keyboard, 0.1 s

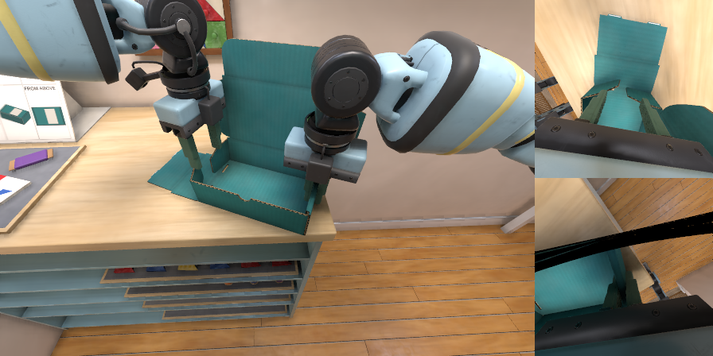R 85 298 246, 0 100 0, 94 -1 -35, 8. L -119 258 322, 0 100 0, 42 0 91, 58. Base. Head -3 46. Camera 1181, 0 72 70, 100 0 0

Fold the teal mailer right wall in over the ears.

R> f1 x2
